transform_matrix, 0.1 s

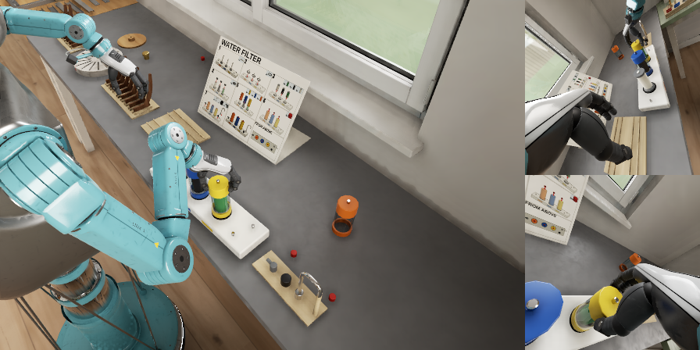R 409 -189 152, 1 1 -100, 77 -64 0, 50, tips 15 12 124, 24 77 125, 6 76 125. L 422 252 234, 0 0 -100, -58 82 0, 62, tips 15 -8 125, 24 -85 126, 6 -85 126. Base. Camera 2 -773 948, 48 49 -73, 71 -70 0
right matrix: 0.640 0.769 0.007 0.409 0.768 -0.640 0.008 -0.189 0.011 0.000 -1.000 0.152; gripper: 0.050; thumb: 0.015 0.012 0.124; index: 0.024 0.077 0.125; middle: 0.006 0.076 0.125
left matrix: -0.816 -0.578 0.004 0.422 -0.578 0.816 0.003 0.252 -0.005 0.000 -1.000 0.234; gripper: 0.062; thumb: 0.015 -0.008 0.125; index: 0.024 -0.085 0.126; middle: 0.006 -0.085 0.126
base: 0.000 0.000 0.000

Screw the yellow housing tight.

right matrix: 0.639 0.769 -0.001 0.409 0.769 -0.639 0.007 -0.187 0.005 -0.006 -1.000 0.151; gripper: 0.035; thumb: 0.016 0.022 0.123; index: 0.023 0.072 0.125; middle: 0.006 0.071 0.124
left index: 0.024 -0.086 0.126; middle: 0.006 -0.086 0.126
